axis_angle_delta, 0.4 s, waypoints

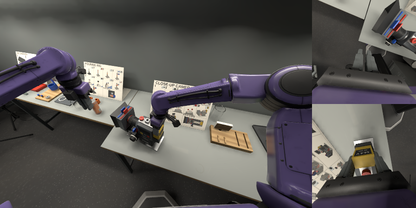R 434 -31 1043, 1 2 -100, -86 51 0, 55. L 480 300 1185, 0 0 -100, -18 -98 0, 12. Base. Camera 132 -3 1538, 70 -3 -71, -4 -100 0

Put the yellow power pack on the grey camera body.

right position: 0.0 0.1 -0.9; rotation: -0.87 0.49 -0.02 1.3; gripper: 4.5
left position: 0.0 0.0 0.0; rotation: -0.16 0.21 -0.96 0.7
base: 0.0 0.0 0.0
